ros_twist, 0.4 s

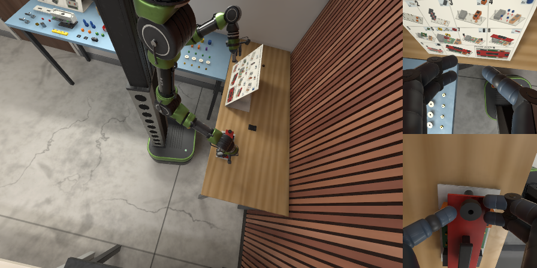R 410 -334 44, -5 0 -100, -100 -1 5, 31, tips 0 -24 129, 12 24 130, -12 23 130. L 404 187 352, 43 16 -89, -14 -96 -24, 32, tips 0 25 146, 12 -24 147, -12 -24 147. Base. Camera 168 -653 1069, 7 40 -91, 99 7 11

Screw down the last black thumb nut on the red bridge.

right_twist: {linear: {x: -0.003, y: 0.003, z: 0.009}, angular: {x: 0.00, y: 0.01, z: 2.07}}
right_gripper: {position: 0.030}
right_thumb: {thumb_x: 0.000, thumb_y: 0.000, thumb_z: 0.000}
right_index: {index_x: 0.000, index_y: 0.000, index_z: 0.000}
right_middle: {middle_x: 0.000, middle_y: 0.000, middle_z: 0.000}
left_twist: {linear: {x: 0.000, y: 0.000, z: 0.000}, angular: {x: 0.00, y: 0.00, z: 0.00}}
left_gripper: {position: 0.032}
left_thumb: {thumb_x: 0.000, thumb_y: 0.000, thumb_z: 0.000}
left_index: {index_x: 0.000, index_y: 0.000, index_z: 0.000}
left_middle: {middle_x: 0.000, middle_y: 0.000, middle_z: 0.000}
cmd_vel: {linear: {x: 0.000, y: 0.000}, angular: {z: 0.000}}
